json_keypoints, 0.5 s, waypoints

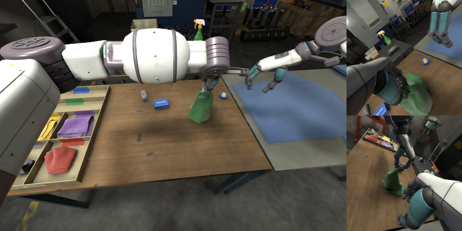R 640 -438 1034, 0 0 -100, 50 86 0, 44, tips 21 26 153, 30 90 154, 6 90 154. L 666 -214 1001, -1 0 -100, -96 26 1, 1, tips 21 -50 152, 31 -72 154, 5 -72 154. Base. Head -6 50. Camera 204 -8 1409, 63 -6 -77, -10 -100 0
{"right": {"points": [640.2, -438.6, 1153.8, 624.0, -466.1, 1033.8, 656.0, -410.9, 1033.8], "thumb": [21.3, 25.8, 153.0], "index": [30.0, 90.0, 154.4], "middle": [5.9, 90.1, 154.4]}, "left": {"points": [667.1, -214.2, 1120.8, 656.2, -210.9, 1000.9, 676.6, -216.4, 1000.8], "thumb": [20.5, -50.2, 151.7], "index": [30.7, -71.9, 154.4], "middle": [5.2, -71.6, 154.0]}, "base": [0.0, 0.0, 0.000], "head": [-0.099, 0.881]}

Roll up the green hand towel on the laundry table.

{"right": {"points": [640.2, -438.8, 1153.5, 623.9, -466.5, 1033.5, 656.2, -410.9, 1033.5], "thumb": [21.5, 25.7, 153.0], "index": [30.0, 90.1, 154.3], "middle": [5.9, 90.0, 154.5]}, "left": {"points": [632.6, -225.4, 1074.6, 622.1, -222.2, 954.7, 641.4, -227.5, 954.5], "thumb": [24.3, -72.9, 142.6], "index": [29.0, -55.0, 148.1], "middle": [5.9, -63.9, 150.6]}}
